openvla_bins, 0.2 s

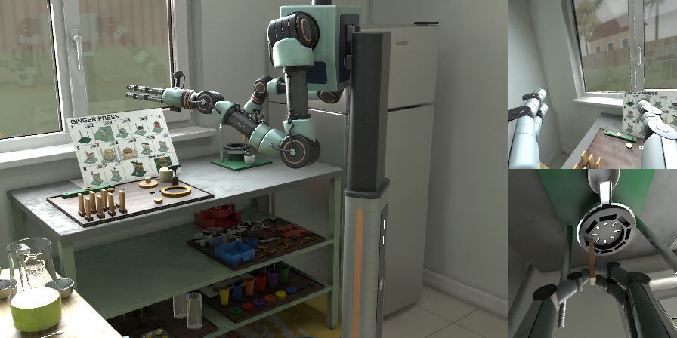R -40 -194 2605, -36 70 61, -83 6 -56, 2, tips 0 -10 145, 12 10 146, -12 9 147. L -342 -240 1812, -91 -18 39, 40 -7 91, 126, tips 0 75 145, 12 -74 147, -12 -74 147. Base. Camera 650, -1 -97 -26

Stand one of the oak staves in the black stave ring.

127 133 131 134 119 123 0 128 128 128 128 128 128 128 128 128 128 128 128 128 128 128 255 128 128 128 128 128 128 128 128 128 128 128 128
